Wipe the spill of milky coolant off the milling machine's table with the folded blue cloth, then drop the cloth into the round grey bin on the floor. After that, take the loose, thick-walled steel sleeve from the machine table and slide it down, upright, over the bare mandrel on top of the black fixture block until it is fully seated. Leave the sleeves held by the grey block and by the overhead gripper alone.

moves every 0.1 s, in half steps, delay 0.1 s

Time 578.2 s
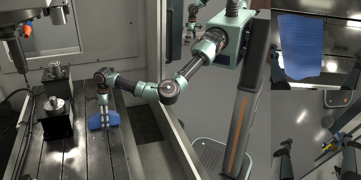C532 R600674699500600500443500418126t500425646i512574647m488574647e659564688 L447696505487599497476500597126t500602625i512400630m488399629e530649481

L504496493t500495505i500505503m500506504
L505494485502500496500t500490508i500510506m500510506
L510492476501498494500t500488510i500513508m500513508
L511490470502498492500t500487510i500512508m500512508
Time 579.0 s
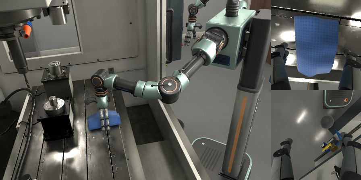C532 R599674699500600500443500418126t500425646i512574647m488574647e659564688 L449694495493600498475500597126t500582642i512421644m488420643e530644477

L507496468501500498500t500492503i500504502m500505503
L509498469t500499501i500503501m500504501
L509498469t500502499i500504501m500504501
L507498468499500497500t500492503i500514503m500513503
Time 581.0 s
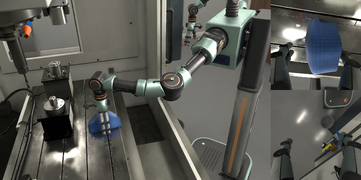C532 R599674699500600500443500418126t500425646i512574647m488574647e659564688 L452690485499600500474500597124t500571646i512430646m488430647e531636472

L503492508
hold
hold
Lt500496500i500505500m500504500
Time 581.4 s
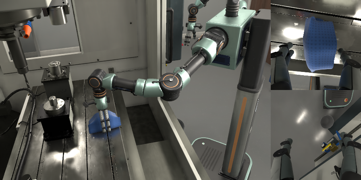C532 R599674699500600500443500418126t500425646i512574647m488574647e659564688 L452689487500600500474500596124t500571646i512430646m488430647e530638474

Lt500495500m500505500
Li500505500m500505500
Lt500497500i500505500m500505500
Lt500498500i500505500m500505500
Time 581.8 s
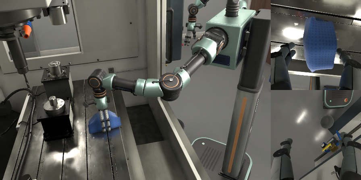C532 R599674699500600500443500418126t500425646i512574647m488574647e659564688 L452689487500600500474500596113t500566646i512436647m488435647e530638474

Lt500498500i500505500m500504500
Lt500497500i500505500m500504500
Lt500497500i500505500m500504500
Lt500496500i500505500m500505500
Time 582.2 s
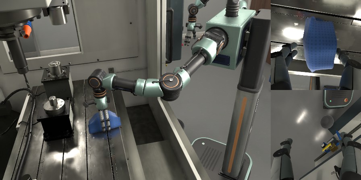C532 R600674699500600500443500418126t500425646i512574647m488574647e659564688 L452689487500600500474500596104t500563646i512442647m488441647e530638474

Lt500496500i500505500m500505500
Lt500496500i500505500m500505500
Lt500497500i500505500m500505500
Lt500497500i500505500m500505500
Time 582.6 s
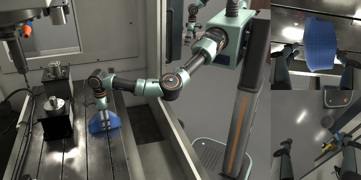C532 R600674699500600500443500418126t500425646i512574647m488574647e659564688 L452689487500600500474500596094t500558646i512448646m488446647e530638474

Lt500496500i500505500m500505500
Lt500496500i500505500m500505500
Lt500496500i500505500m500505500
Lt500496500i500505500m500505500
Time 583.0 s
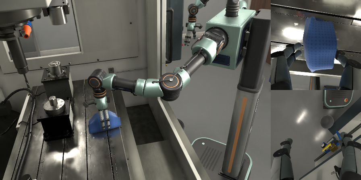C532 R600674699500600500443500418126t500425646i512574647m488574647e659564688 L452689487500600500474500596084t500554646i512454646m488452647e530638474

Lt500495500i500505500m500505500
Lt500495500i500505500m500505500
Lt500495500i500505500m500505500
Lt500496500i500505500m500505500
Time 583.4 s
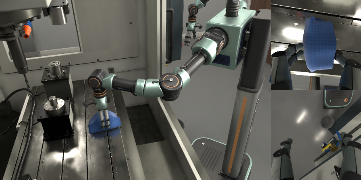C532 R600674699500600500443500418126t500425646i512574647m488574647e659564688 L452689487500600500474500596073t500549646i512459646m488458647e530638474

Lt500496500i500499500m500505500
Lt500496500i500498500m500505500
Lt500496500m500505500
Lt500496500m500501500
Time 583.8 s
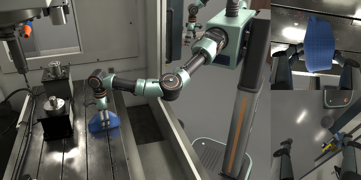C532 R599674699500600500443500418126t500425646i512574647m488574647e659564688 L452689486500600500474500596066t500544646i512459646m488463647e530638474

Lt500495500m500499500
Lt500495500
Lt500495500
L504496500t500495500
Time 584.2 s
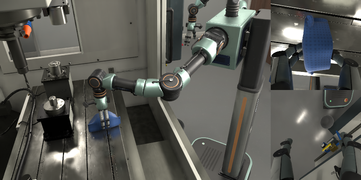C532 R600674699500600500443500418126t500425646i512574647m488574647e659564688 L452689487500600500474500596061t500539646i512459646m488463647e530638474

L504488502t500495500
L503476504t500495500
L502460505t500494500
L502450510t500494500
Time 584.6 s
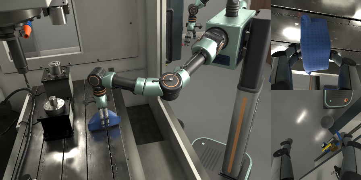C532 R599674699500600500443500418126t500425646i512574647m488574647e659564688 L452686487500600500474500596055t500533646i512459646m488462647e530637474

L499448520501500503500t500494500
L497454532500500504500t500494500
L495466551498502508500t500498499i500501500m500501500
L492476570496502512500t500489496i500509499m500510498
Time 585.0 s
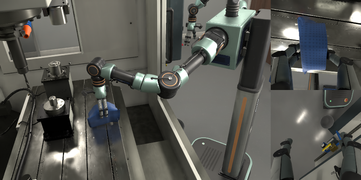C532 R600674699500600500443500418126t500425646i512574647m488574647e659564688 L451676493498600500474500596049t500526646i512459646m488462647e528636475

L489486581496504513500t500480492i500518497m500520496
L488490588496504516500t500473488i500524495m500524494
L486492591496504518500t500481491i500518496m500518496
L487492585496504516500t500478491i500520496m500521495
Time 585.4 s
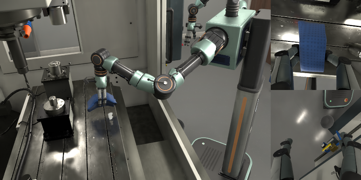C532 R599674699500600500443500418126t500425646i512574647m488574647e659564688 L447673510487599497476500597028t500516641i512469645m488472644e525643484

L491492567498502513500
L497494543498502508500
L499496520
L501498507
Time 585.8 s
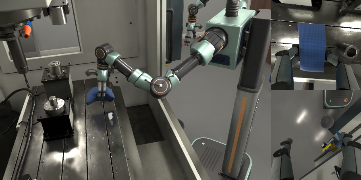C532 R599674699500600500443500418126t500425646i512574647m488574647e659564688 L445672524479598495478500598028t500515642i512470645m488472645e522651495

hold
hold
hold
L508506497501502498500
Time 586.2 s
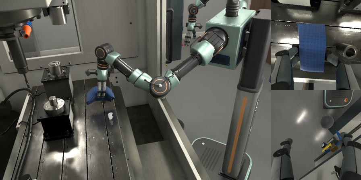C532 R600674699500600500443500418126t500425646i512574647m488574647e659564688 L445672524479598495478500598028t500515642i512469645m488472645e521651496

L515516496500504496500
L523528494503508490500
L531540491503510486500
L531544491504510484500
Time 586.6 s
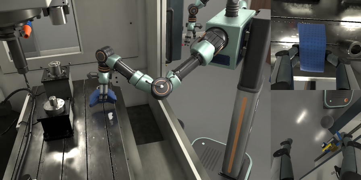C532 R600674699500600500443500418126t500425646i512574647m488574647e659564688 L448677523484599497483500599027t500515642i512470645m488472645e523652493

L528542494503508486500
L521536495502506487500t500480492i500520495
L513532500502504492500
L505528503501502494500
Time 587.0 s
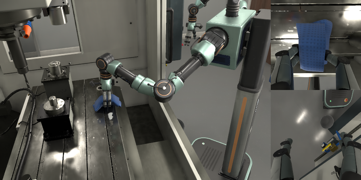C532 R600674699500600500443500418126t500425646i512574647m488574647e659564688 L453686522493600499488500599026t500514642i512469645m488471645e525653490

L502522501500500496500t500483493i500521494m500523494
L502514501500500496500t500485495i500522494
L502510501t500487496m500524493
hold
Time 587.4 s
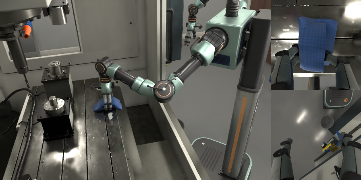C532 R600674699500600500443500418126t500425646i512574647m488574647e659564688 L454690522497600499488500599024t500510639i512469645m488470646e526655492

Lt500489498i500523494
hold
hold
L503500495
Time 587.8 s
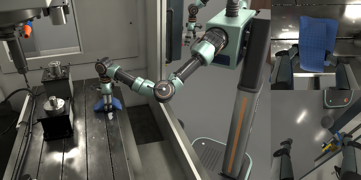C532 R600674699500600500443500418126t500425646i512574647m488574647e659564688 L454691522497600499488500599024t500510639i512469645m488470646e526655492

L504504491
L505508485501500498500
L506510479500500496500
L507510472t500490499i500523493m500524493
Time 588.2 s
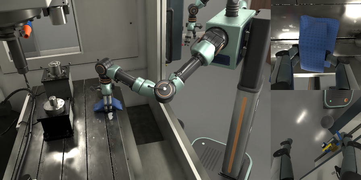C532 R600674700500600500443500418126t500425646i512574647m488574647e659564688 L454691521497600501489499599023t500511640i512470646m488471646e526654490

L506512470
L505512467
L506512465498498495500t500484493i500519495m500521494
L507512468
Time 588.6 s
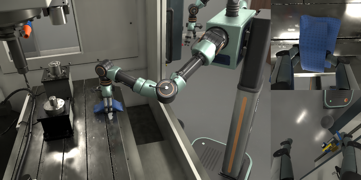C532 R600675700500600500444500417126t500425646i512574647m488574647e659564688 L455691516497600501489499599023t500511640i512471645m488472646e528652486

L507510468
L506510470497500496500
L506510470
L507508468
